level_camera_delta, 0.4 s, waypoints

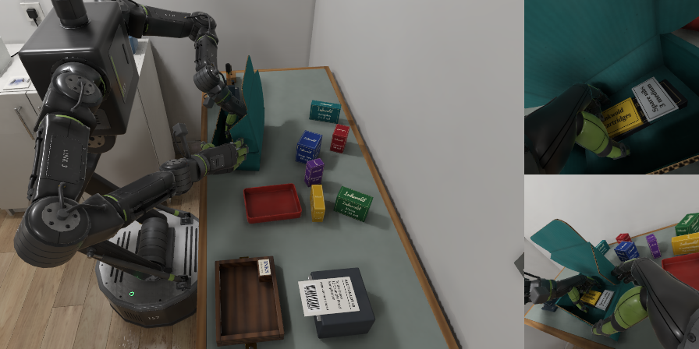R -105 652 750, -9 42 90, 100 0 10, 89, tips 15 -5 124, 21 100 125, 4 98 126, -13 100 122, -28 99 105. L -61 772 926, 0 99 -10, -100 1 5, 53, tips 16 0 125, 15 -94 126, 6 -43 74, -10 -41 66, -22 -39 60. Base. Camera 789, 1 72 69, 100 -1 0

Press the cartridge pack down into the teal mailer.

R498500503500499500498t500501500i500495500m500501500r500500500l500500500 L500505501500500500501t499500500i500500500m501499503r500500500l500500500 B500500500
